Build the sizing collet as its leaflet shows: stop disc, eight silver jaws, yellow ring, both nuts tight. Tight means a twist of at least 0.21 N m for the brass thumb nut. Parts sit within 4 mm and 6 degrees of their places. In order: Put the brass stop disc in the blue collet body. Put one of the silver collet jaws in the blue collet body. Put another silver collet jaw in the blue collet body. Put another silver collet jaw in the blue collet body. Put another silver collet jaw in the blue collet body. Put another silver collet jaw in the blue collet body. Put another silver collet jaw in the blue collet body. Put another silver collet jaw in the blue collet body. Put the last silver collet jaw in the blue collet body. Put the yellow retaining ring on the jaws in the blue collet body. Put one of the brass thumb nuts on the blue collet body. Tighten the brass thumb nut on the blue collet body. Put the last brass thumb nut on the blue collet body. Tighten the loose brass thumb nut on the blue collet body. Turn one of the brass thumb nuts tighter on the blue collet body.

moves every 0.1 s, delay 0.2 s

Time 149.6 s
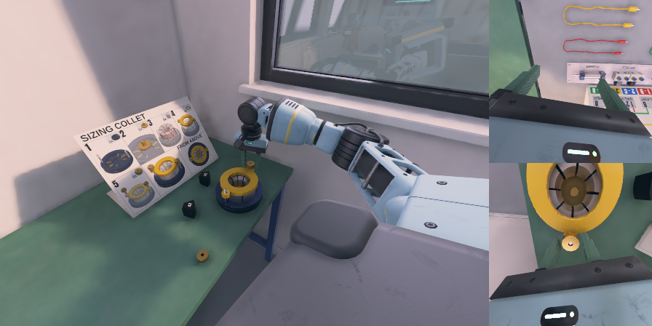C537 R505615387499600500402499519040e567566341 L339563179500600500429500430110e397515129 E455538

R500500500500447500500
R500500500500447500500
R500500500500447500500
R500501500501447500500e501496501
R500500500501448500500
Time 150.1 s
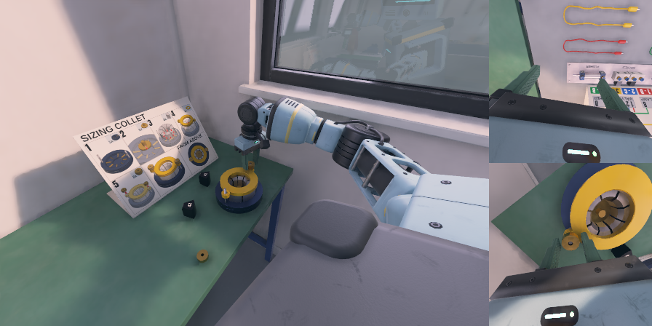C537 R505615387499600500430499429040e567565342 L339563179500600500429500430110e397515129 E455538

R501500500500447500500
R501500500500447500500
R500500500500447500500
R500500500500447500500e500496501
R499500500501448500500
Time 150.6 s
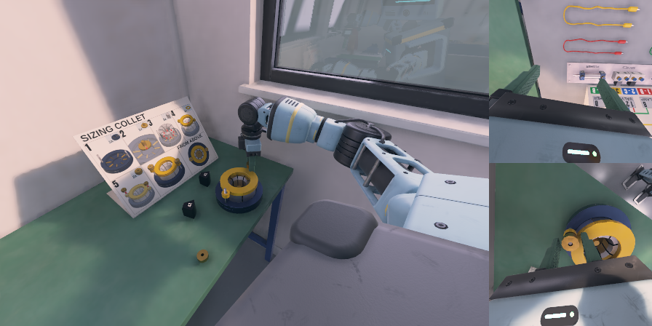C537 R505615387499600500530500405040e567563342 L339563179500600500429500430110e397515129 E455538

R500500500501447500500
R500501500500451500460
R500501501500469500500
hold
hold
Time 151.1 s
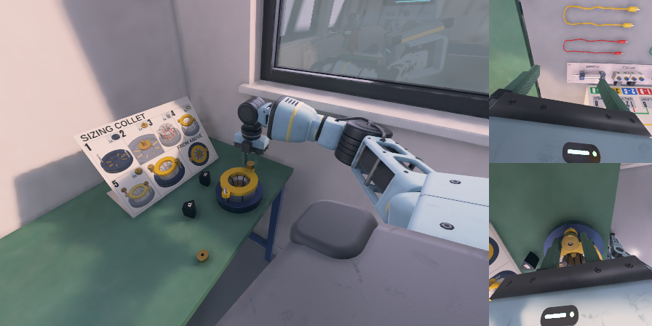C537 R505615387500600500594500466031e567562342 L339563179500600500429500430110e397515129 E455538

R500500500500504500500
R500500500500521500500
R500500500500540500500
R500499500500550500500e500499500
R500499500500552500500
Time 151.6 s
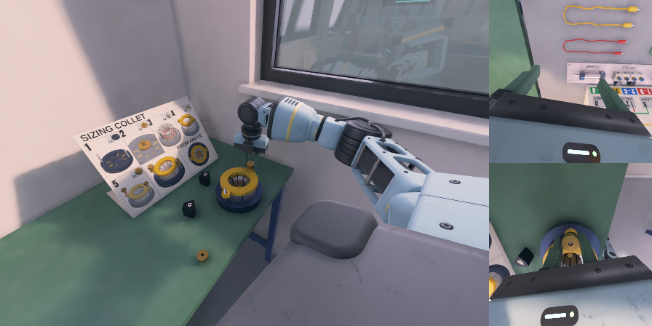C537 R505615387500600500587500451031e568563342 L339563179500600500429500430110e397515129 E455538

R500499500500552500500
R500500500500551500500
R500499500500551500500
R500499499500552500500e500499500
R500499499499552500500
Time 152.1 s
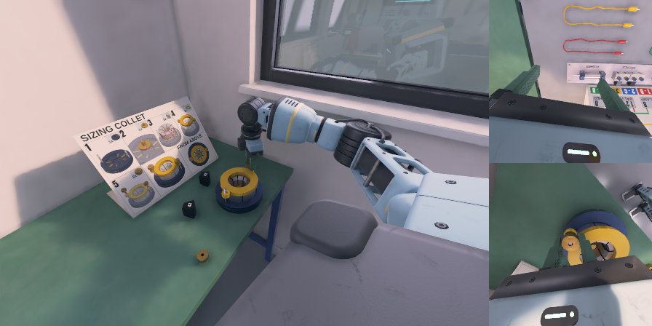C537 R505615387500600500510500401031e567564342 L339563179500600500429500430110e397515129 E455538

R500500499499552500500
R500499499500552500500
R500499499500552500500
R500499499500552501500e502500500
R501499499500551501500
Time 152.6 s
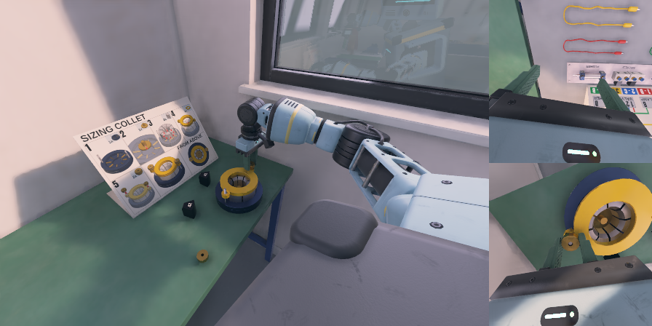C537 R505615387500600500424500435031e567565341 L339563179500600500429500430110e397515129 E455538

R501499499499551501500
R501499499499552500500
R501499500500552500500
R501499500500552500500e500500500
R500499500500552500500
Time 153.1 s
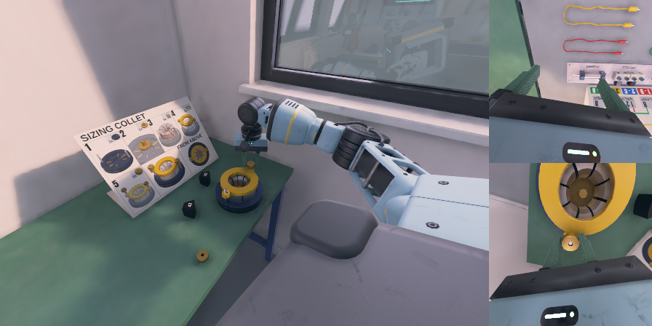C537 R505615387500600500403500525031e567566341 L339563179500600500429500430110e397515129 E455538

R500499500500551500500
R500499500500552501500
R500499500500549501500
R500499500500530500500
R500499500500511500500
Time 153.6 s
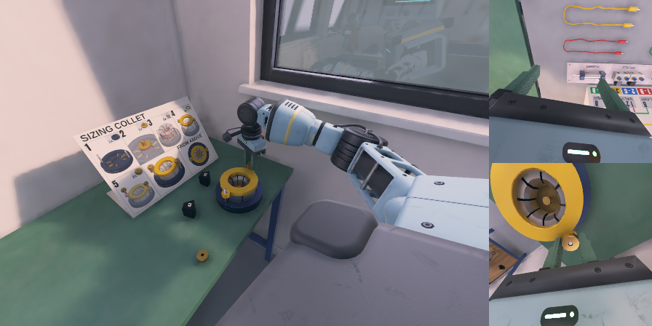C537 R505615387500600500465500594031e567568341 L339563179500600500429500430110e397515129 E455538

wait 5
R500498500
hold
hold
R500498500500500500515
R500498500500500500513
hold
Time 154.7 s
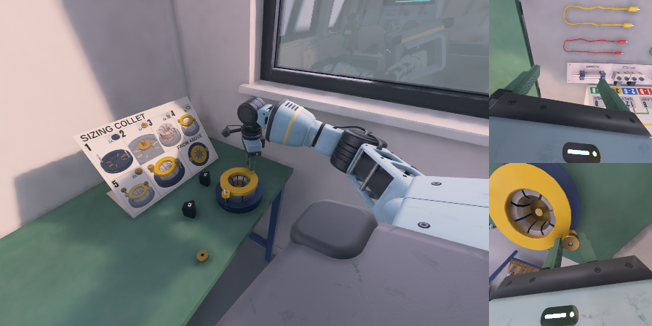C537 R505615387500600500483500598031e566568341 L339563179500600500429500430110e397515129 E455538

hold
hold
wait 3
R500501500e501497501
hold
hold
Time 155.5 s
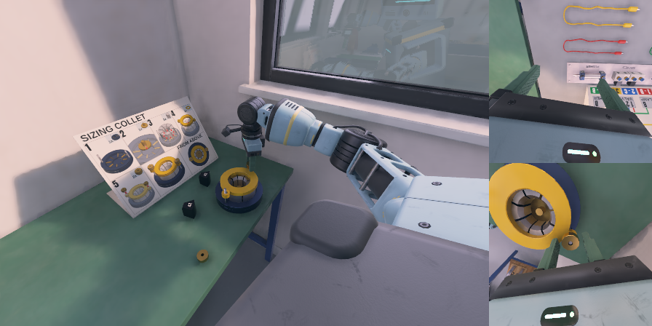C537 R505615387500600500483500598044e567567341 L339563179500600500429500430110e397515129 E455538

hold
R499490495
R496481490500498500516
R493481485500487500500
R492488481500475500500
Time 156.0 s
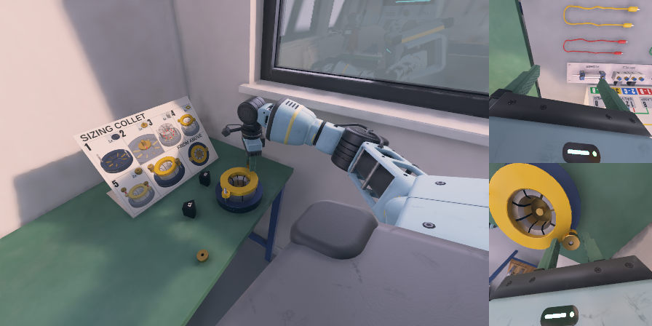C537 R505613386500600500483500598044e567566341 L339563179500600500429500430110e397515129 E455538

R490494477500467500500
R489497474500464500500
R487500471500463500500
R485501470499464500500e496498501
R484500469499464499500
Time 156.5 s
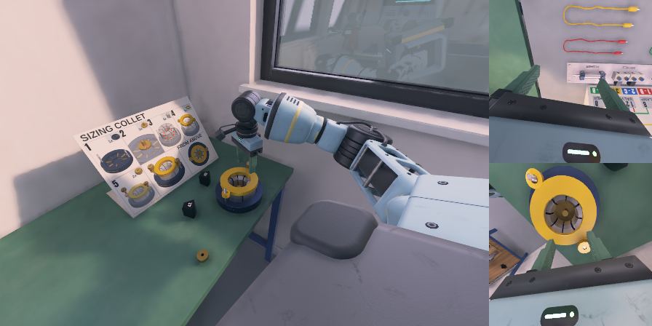C537 R499607374499600501435499576060e568565341 L339563179500600500429500430110e397515129 E455538

R484499469500463500500
R486500468500463500500
R487499468500463500500
R487499469500464500500
R486499471499464500500
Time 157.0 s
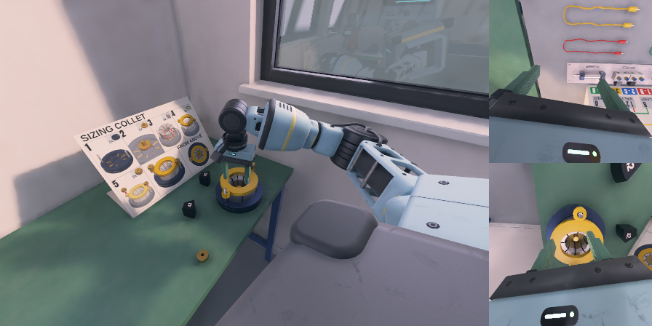C537 R491607357500600501402500517060e565566342 L339563179500600500429500430110e397515129 E455538

R486499472499464500500
R486500471500463500500
R486500469500463500500e485500502
R485500468500464500500e483499502
R485499469500464500500
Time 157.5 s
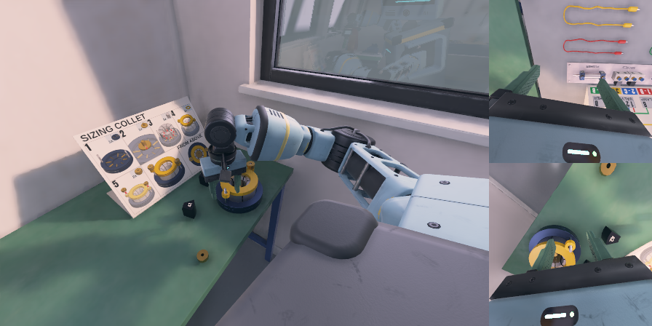C537 R483607341500600500413500451060e558568342 L339563179500600500429500430110e397515129 E455538

R486498470500463500500
R486499470500463500500
R486500471500464500500e479496500
R487502474500464500500e481490501
R489504477500465500500e483494500
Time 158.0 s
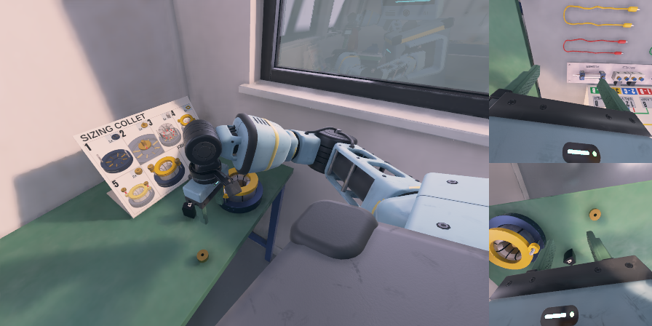C537 R475607324500600500464500407060e548567343 L339563179500600500429500430110e397515129 E455538

R491510479500471500500e485503498
R492515481500478500500
R495527486500488500500
R497537492
R498536496
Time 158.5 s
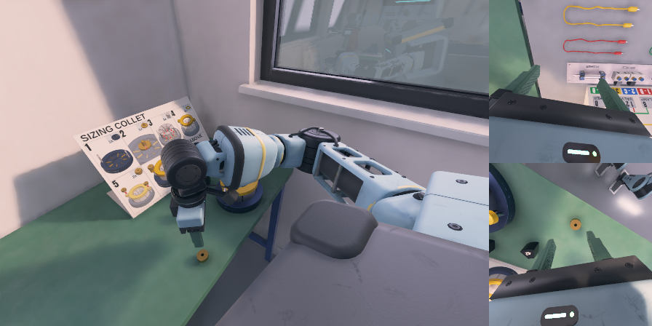C537 R470612313500600501517501401060e540569342 L339563179500600500429500430110e397515129 E455538

R499526499
R500514500
hold
hold
hold
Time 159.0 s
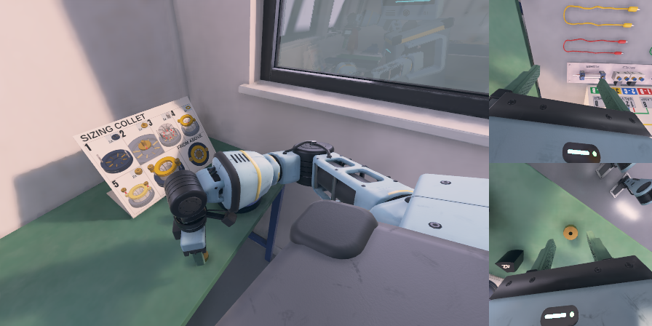C537 R469626312500600500517501402060e541575340 L339563179500600500429500430110e397515129 E455538

hold
R501511500
R501522499
R502526499499500499500
R501520500
R500512500
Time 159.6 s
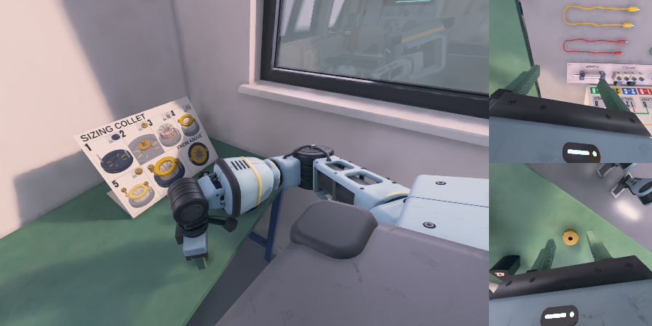C537 R469633311500600500517500401060e542578339 L339563179500600500429500430110e397515129 E455538

hold
hold
hold
R500500500500500500460
R500500500500500500460
R500500500500500500460
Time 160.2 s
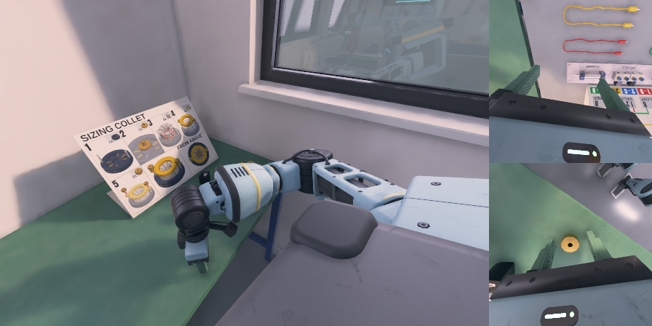C537 R469636311500600500517500401053e542580339 L339563179500600500429500430110e397515129 E455538

R500500500500500500461
hold
hold
R501492500
R501479501e500488505
R500465501e498481507
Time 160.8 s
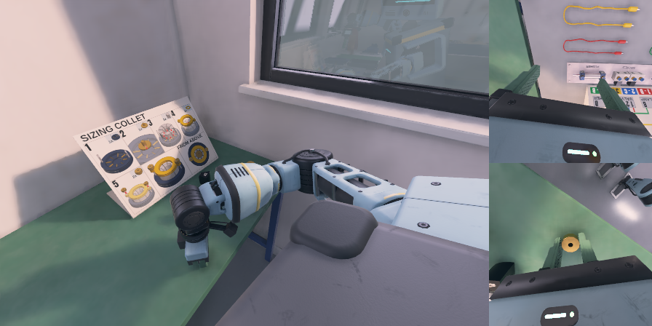C537 R470636311500600499517499402031e542579339 L339563179500600500429500430110e397515129 E455538

R499456501
R499456501
R500464499500500500500
R501478498
R500490499
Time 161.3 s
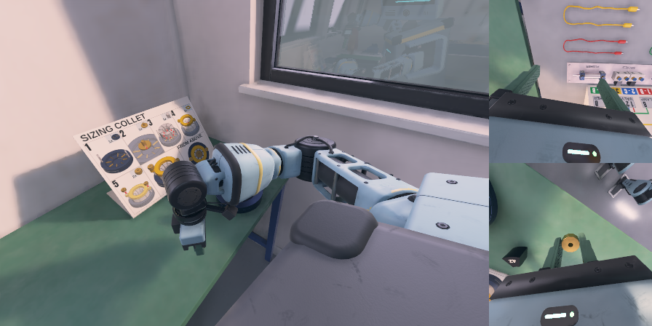C537 R470618312500600500517500401031e541571341 L339563179500600500429500430110e397515129 E455538

R500498500
hold
hold
R501490505
R503480511500498500500
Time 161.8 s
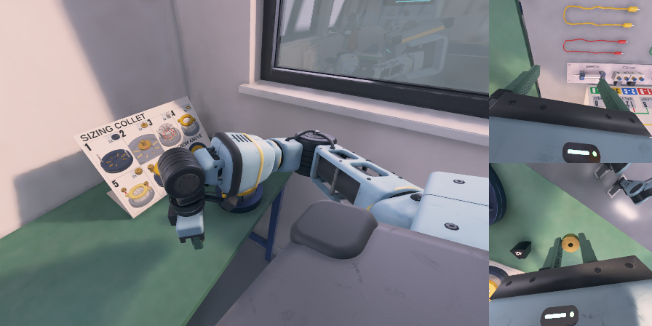C537 R470612311500600500517500401031e540569342 L339563179500600500429500430110e397515129 E455538

R507478522500490500500
R510484531500482500500
R512490541500477500500
R512495545501475500500
R513499548501475500500
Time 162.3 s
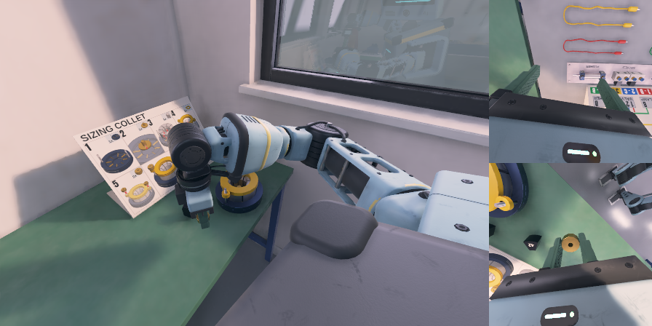C537 R474603325500600499539500408031e548563344 L339563179500600500429500430110e397515129 E455538

R513501548501475500500
R513501546500475500500e517492500
R513501543500475500500
R510502533501482500500
R507504522501491500500
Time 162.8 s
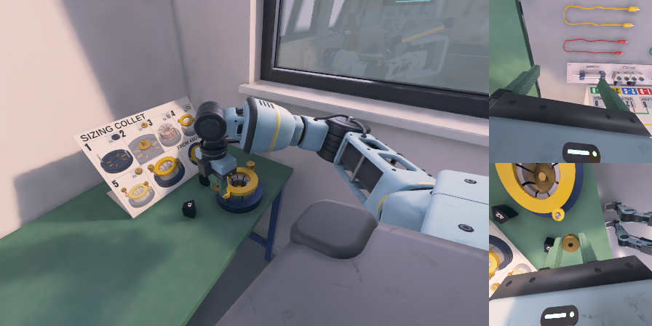C537 R481604350500600499577500436031e557560344 L339563179500600500429500430110e397515129 E455538

R503502510501496500500
R501501503
R500500500500500500500
hold
hold
R501506500
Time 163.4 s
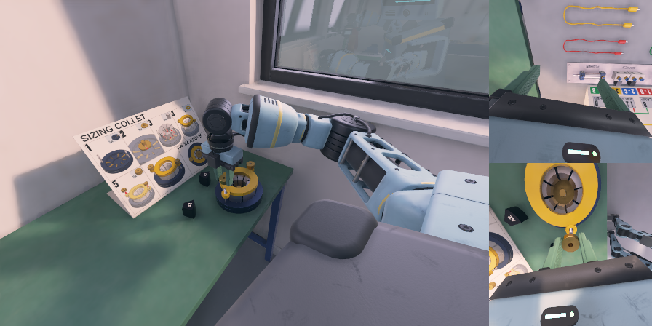C537 R483605356500600500582500443031e559560344 L339563179500600500429500430110e397515129 E455538

R501513500
R501516500
R500514500
R500512500
R500511500
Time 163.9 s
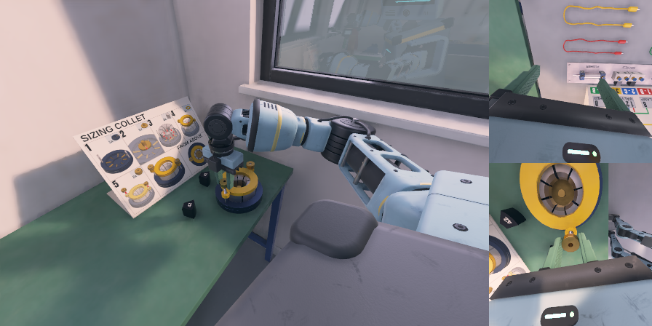C537 R483610356500600500582500442031e559562343 L339563179500600500429500430110e397515129 E455538

R500508501
R500503501
hold
hold
R500503501
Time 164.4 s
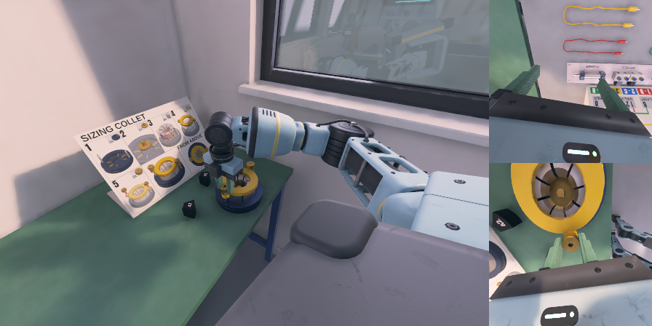C537 R483614355500600500582500443031e559564343 L339563179500600500429500430110e397515129 E455538

R500506500
hold
R500503501500504500500
R500503501500522500500
R500503501500541500500
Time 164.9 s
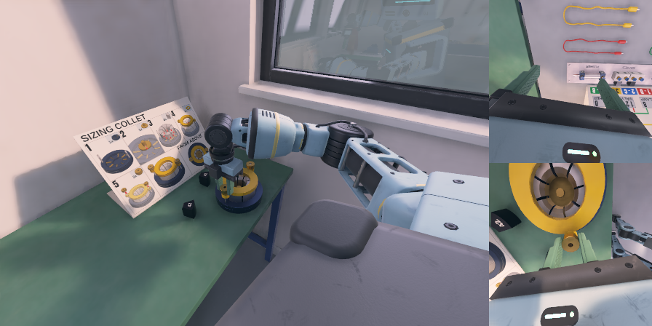C537 R483615356500600500581500441031e559564343 L339563179500600500429500430110e397515129 E455538

R500503501500551500500e500501500
R500503501500553500500
R500503501500553500500
R500503501500553500500
R500502501500553500500
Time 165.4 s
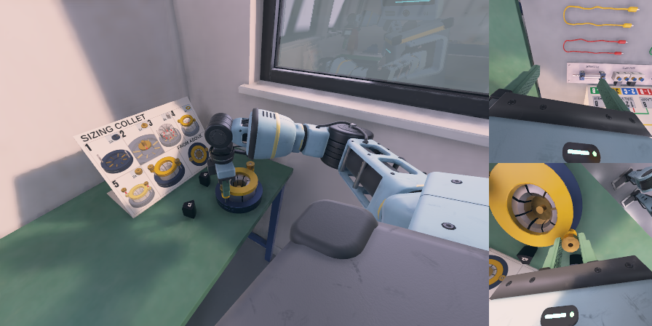C537 R483615355500600500506500400031e559565343 L339563179500600500429500430110e397515129 E455538

R500502501500553500500e500501500
R500502501500554500500
R501501501500554500500
R501501501500554500500
R501501502500553500500
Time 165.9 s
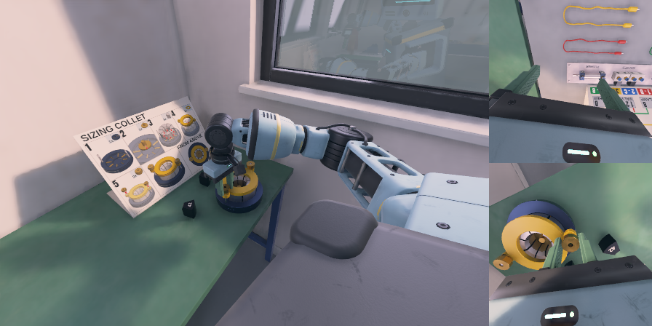C537 R483615355500600500421500439031e559567343 L339563179500600500429500430110e397515129 E455538

R501501502500554500500e500501500
R501501502500554500500
R501501502500554500500
R502501502500554500500
R502501502500554500500
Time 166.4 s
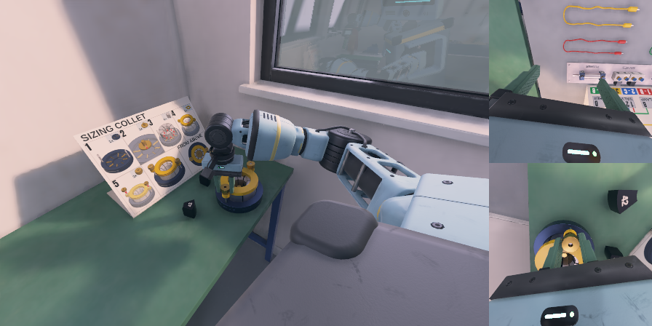C537 R483615355500600500405500532031e559568342 L339563179500600500429500430110e397515129 E455538

R502501502500554500500e500502499
R502501502500554500500
R502501502500550500500
R502501502500532500500
hold
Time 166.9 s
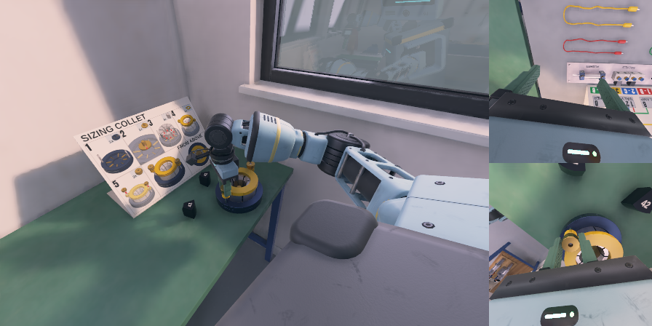C537 R483615355499600500464500593031e559570342 L339563179500600500429500430110e397515129 E455538

hold
hold
R502501502500501499514
R502501502500501499509
R501501501500500500500
hold
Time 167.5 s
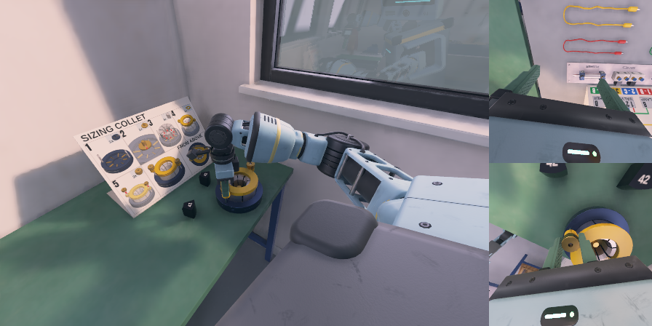C537 R483615356500600500483500598043e559571342 L339563179500600500429500430110e397515129 E455538

R499500499500488500500
R499500499500466500500
R500500499500450500500e501493502
R500499499500445500500
R500499499500445500500
